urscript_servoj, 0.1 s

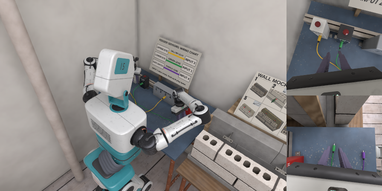R joints 108 24 -115 92 -79 88 -19, 472 -184 55, -4 -29 -96, -99 15 0, 35. L joints 115 57 -116 93 88 -76 60, 553 374 110, 27 12 -95, 42 -91 0, 34. Torso joints 304. Base. Camera -391 -615 1130, 55 52 -66, 69 -72 0
servoj([1.8789, 0.4275, -2.0119, 1.6055, -1.3863, 1.5404, -0.3295]) # right
rq_move(186) # right
servoj([2.0047, 0.9889, -2.0177, 1.6302, 1.5379, -1.3222, 1.0531]) # left
rq_move(187) # left
set_torso([0.304])
set_base([0.000, 0.000, 0.0000])

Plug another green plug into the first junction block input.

servoj([1.8453, 0.4282, -2.0281, 1.6037, -1.4105, 1.5121, -0.3038]) # right
servoj([2.0277, 1.0179, -2.0255, 1.6860, 1.5115, -1.3816, 1.2178]) # left
set_base([0.000, 0.000, 0.0002])
